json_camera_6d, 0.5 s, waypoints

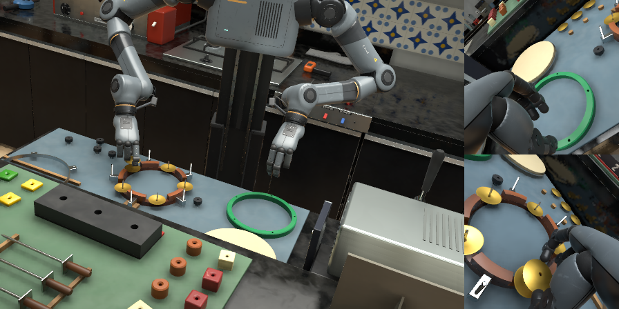R -307 19 1468, -13 86 49, 22 50 -84, 24, tips 17 18 107, 26 74 109, 6 44 67, -13 41 60. L 128 38 1413, -13 87 48, 35 -41 84, 34, tips 17 -22 123, 26 -72 124, 6 -72 125, -13 -40 67. Base. Camera 815, 14 -87 -48
{"right": {"position": [-0.307, 0.019, 1.468], "rotation": [0.967, 0.005, 0.254, 0.217, 0.505, -0.836], "gripper": 0.024, "thumb": [0.017, 0.018, 0.107], "index": [0.026, 0.074, 0.109], "middle": [0.006, 0.044, 0.067], "ring": [-0.013, 0.041, 0.060]}, "left": {"position": [0.128, 0.038, 1.413], "rotation": [-0.926, -0.278, 0.255, 0.354, -0.409, 0.841], "gripper": 0.034, "thumb": [0.017, -0.022, 0.123], "index": [0.026, -0.072, 0.124], "middle": [0.006, -0.072, 0.125], "ring": [-0.013, -0.040, 0.067]}, "base": [0.000, 0.000, 0.000]}

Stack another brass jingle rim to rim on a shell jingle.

{"right": {"position": [-0.308, 0.033, 1.476], "rotation": [0.967, 0.004, 0.253, 0.217, 0.505, -0.836], "gripper": 0.020, "thumb": [0.018, 0.021, 0.107], "index": [0.027, 0.072, 0.108], "middle": [0.006, 0.044, 0.068], "ring": [-0.013, 0.041, 0.061]}, "left": {"position": [0.128, 0.038, 1.413], "rotation": [-0.926, -0.278, 0.255, 0.354, -0.409, 0.841], "gripper": 0.034, "thumb": [0.017, -0.021, 0.123], "index": [0.026, -0.072, 0.124], "middle": [0.006, -0.072, 0.124], "ring": [-0.013, -0.040, 0.067]}, "base": [0.000, 0.000, 0.000]}
